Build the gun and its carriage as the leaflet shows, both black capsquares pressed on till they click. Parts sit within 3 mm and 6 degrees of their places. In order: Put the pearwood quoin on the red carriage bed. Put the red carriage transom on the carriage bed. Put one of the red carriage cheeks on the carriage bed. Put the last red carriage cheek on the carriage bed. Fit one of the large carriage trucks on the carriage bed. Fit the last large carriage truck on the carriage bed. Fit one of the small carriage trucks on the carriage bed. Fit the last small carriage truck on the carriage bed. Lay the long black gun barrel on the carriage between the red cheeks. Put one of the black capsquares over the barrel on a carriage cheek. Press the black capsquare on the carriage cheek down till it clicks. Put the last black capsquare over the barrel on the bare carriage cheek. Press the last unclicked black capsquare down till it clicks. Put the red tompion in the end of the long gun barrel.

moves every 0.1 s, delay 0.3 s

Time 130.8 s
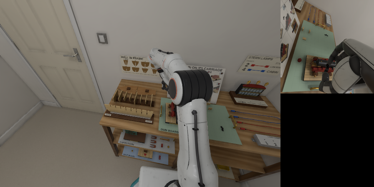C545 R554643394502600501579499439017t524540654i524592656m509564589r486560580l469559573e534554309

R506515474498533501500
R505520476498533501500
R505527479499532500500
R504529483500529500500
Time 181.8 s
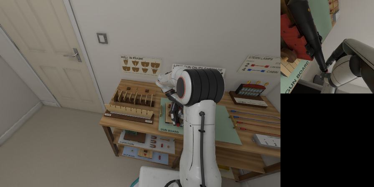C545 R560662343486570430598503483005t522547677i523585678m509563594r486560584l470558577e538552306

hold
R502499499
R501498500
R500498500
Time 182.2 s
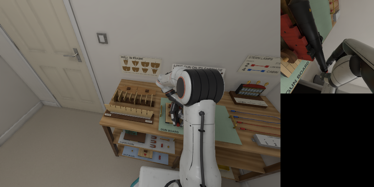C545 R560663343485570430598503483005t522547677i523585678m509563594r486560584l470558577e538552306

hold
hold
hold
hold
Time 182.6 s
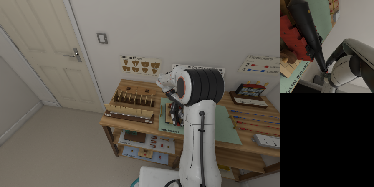C545 R560662344485570430598503483005t522547677i523585678m509563595r486560584l470558577e539552306

hold
R500499498
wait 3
R501499501
R501499503
R501499504
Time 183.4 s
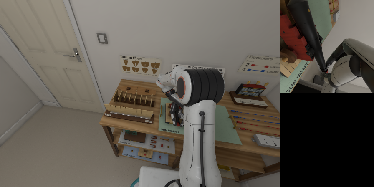C545 R560662344485570430598503483005t522547677i523585678m509563594r486560584l470558577e538552306

R501499503
hold
R501499500500500500500t501504499
hold
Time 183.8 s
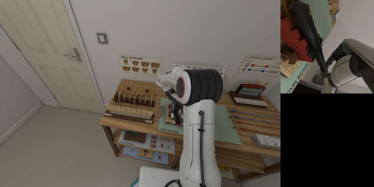C545 R560662345485570430598503483005t522547677i523585678m509563595r486560584l470558577e539553307

hold
hold
hold
Rt501502499i500498499
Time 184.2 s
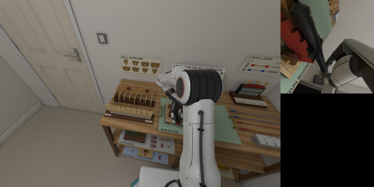C545 R561662346485570430598503483006t522547677i523585678m509563595r486560584l470558577e539553308

Rt500501500i500501500
Rt500499500
Rt500498500i500502500
Rt500498500
Rt500497500i499503500
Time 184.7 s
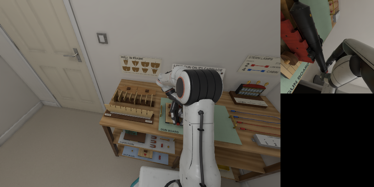C545 R561662346485570430598503483007t522546677i523585678m509563595r486560584l470558577e539553308

Rt500494500i499508500m500500503r500499503l500499502
Rt500495500i499507500m500499507r500498506l499500504
Rm499499507r500498507l500500504
Rm499499505r500498504l500500502
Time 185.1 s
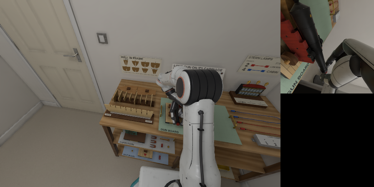C545 R561662346485570430598503483010t522543677i523587678m509563595r486560584l470558577e539553308

R499500494m500500503r500500503l500500502
R498500484m500500503l500500502
R498499482500502500500
R499499488501506499500r500500501l501499501
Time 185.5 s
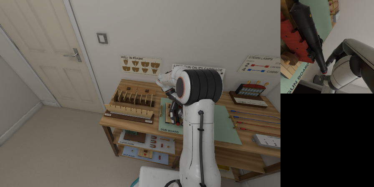C545 R561662346485570430598503483018t521538677i522595678m509561602r486557592l469557581e539553308

R500499496501508498500t500501500l501499501
R500499499501508498500l501499501
R500499500502508499500l501499501
R501498500502509499500
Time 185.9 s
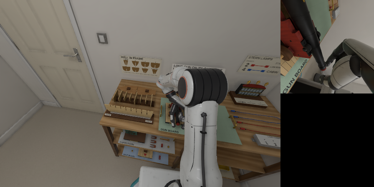C545 R560662340483570431598502479018t521538677i522595678m509561605r486557593l469557583e539550305

R501498500501509499500
R501499500501509498500
R500499500502509498500
R500499500502509499500
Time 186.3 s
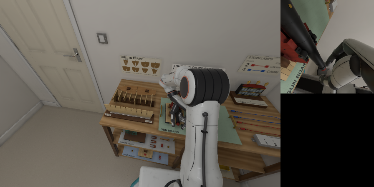C545 R559662340476573435594501466017t522539677i522595678m509561605r486557594l470555584e541551305

R501498500502509499500
R501499500502509498500
R501499500502509498500
R500499499501509499500
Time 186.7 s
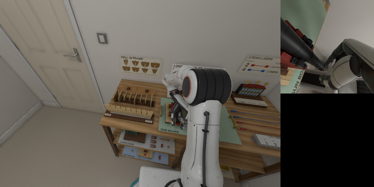C545 R559662341470575441589499454017t522539677i522595678m509561605r486557594l470555584e543551306

R500498499501508499500
R500498500502508498500
R500499500502509498500
R501499500502509499500
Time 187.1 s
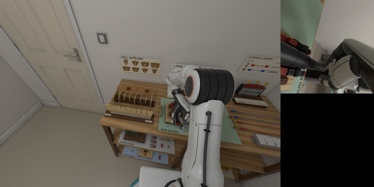C545 R558662342464577447581498442017t522539677i522595678m509561605r486557594l470555584e545552306

R501499500502509499500
R500498499502509499500
R500498499502509499500
R500499499501508498500
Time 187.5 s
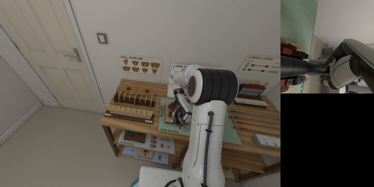C545 R558662343460580455573498431017t522539677i522595678m509561605r486557594l470555584e547551305

R499499500501508498500
R500499500502509499500
R500498499502509499500
R500498499502509499500
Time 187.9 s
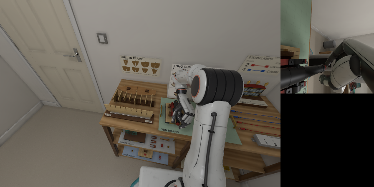C545 R558662343456582462563498422017t522539677i522595678m509561605r486557594l470555584e548551304

R499499500502509498500
R500499500502509498500
R500498500502508499500
R500498500502508499500
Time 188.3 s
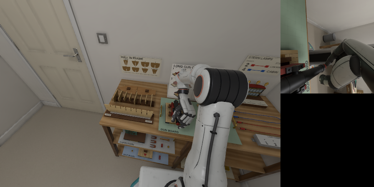C545 R557662344454584471552499414017t522539677i522595678m509561605r486557594l470555584e550550303

R500499501501507499500
R501499504
R501499507
R501500508
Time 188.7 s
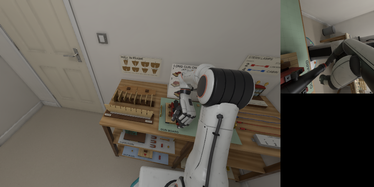C545 R557662345453586479540500408017t522539677i522595678m509561605r486557594l470555584e551549301

R501500505
hold
R500499498
R500499494i500497500
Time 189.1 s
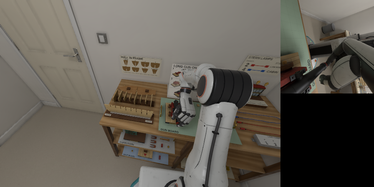C545 R557662348453586481537500407017t522539677i522595678m509561605r486557594l470555584e552550303

R499499491i500497499
R499499489
R499499492i499500500
R500499496
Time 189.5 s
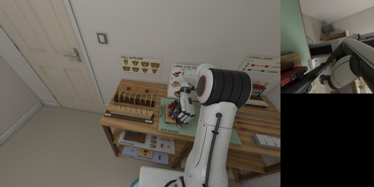C545 R557662348453586481537500407017t522539677i522595678m509561605r486557594l470555584e552550303

hold
hold
hold
R500499497
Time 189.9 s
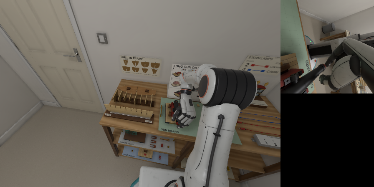C545 R557662345453586481537500407017t522539677i521594678m509561605r486557594l470555584e551548301

R498494489
R496488480t500498500i500501500
R495481473t500492500i500507500
R494477470t500487500i500512500
R494474468t500485500i500516500
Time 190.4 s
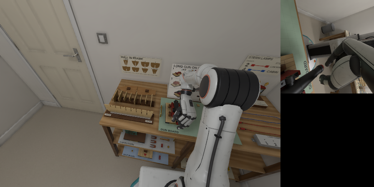C545 R556660342453586481537500407017t522539677i521594678m509561605r486557594l470555584e551547299

R494475468
R495479473
R495485480
R498492489
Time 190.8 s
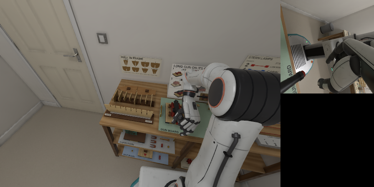C545 R554650329453586482537501407040t521524677i521610678m509561605r486557594l470555584e548539285

hold
R500500500
hold
hold
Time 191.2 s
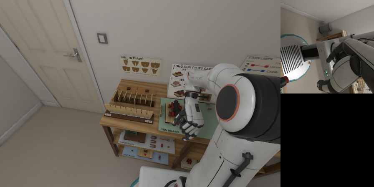C545 R552645322453586482537501407044t521521677i521612678m509561605r486557594l470555584e546535275

hold
hold
hold
hold
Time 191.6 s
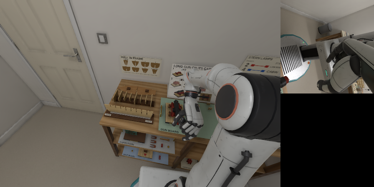C545 R552645322453586481537500407044t522521677i521612678m509561605r486557594l470555584e546536276

hold
hold
hold
hold
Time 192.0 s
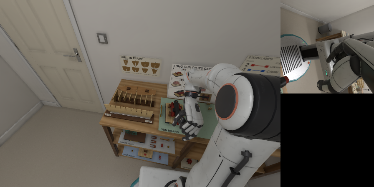C545 R552645322453586481537500407044t522521677i521612678m509561605r486557594l470555584e546536276

hold
hold
hold
hold
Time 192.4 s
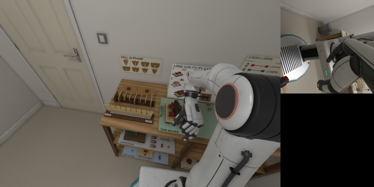C545 R552645322453586481537500407044t522521677i521612678m509561605r486557594l470555584e546536276

done
